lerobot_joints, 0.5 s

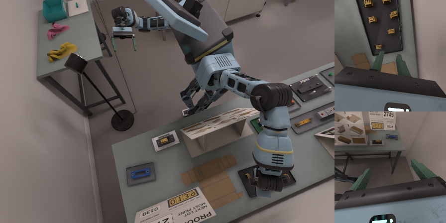R joints 86 40 -29 111 -77 79 -38, 481 -114 321, 14 86 -49, 95 2 31, 110. L joints 35 130 -83 81 -35 51 93, 60 791 117, -16 8 -98, 41 91 0, 34. Torso joints 432. Base. Camera 416 710 988, -7 -45 -89, -95 30 -8
{"right_j1.pos": 86.4, "right_j2.pos": 39.9, "right_j3.pos": -28.9, "right_j4.pos": 110.7, "right_j5.pos": -76.8, "right_j6.pos": 78.8, "right_j7.pos": -38.4, "right_grip.pos": 100, "left_j1.pos": 35.5, "left_j2.pos": 129.6, "left_j3.pos": -83.1, "left_j4.pos": 81.4, "left_j5.pos": -35.1, "left_j6.pos": 51.0, "left_j7.pos": 93.0, "left_grip.pos": 31, "t1.pos": 431.5, "forward.pos": 0.0, "left.pos": 0.0, "turn_left.pos": 0.0}

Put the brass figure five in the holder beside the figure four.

{"right_j1.pos": 86.2, "right_j2.pos": 39.9, "right_j3.pos": -29.0, "right_j4.pos": 110.7, "right_j5.pos": -76.9, "right_j6.pos": 78.8, "right_j7.pos": -38.5, "right_grip.pos": 100, "left_j1.pos": 40.2, "left_j2.pos": 122.4, "left_j3.pos": -94.8, "left_j4.pos": 66.9, "left_j5.pos": -27.2, "left_j6.pos": 57.0, "left_j7.pos": 100.7, "left_grip.pos": 31, "t1.pos": 432.6, "forward.pos": 0.2, "left.pos": -0.1, "turn_left.pos": 0.0}
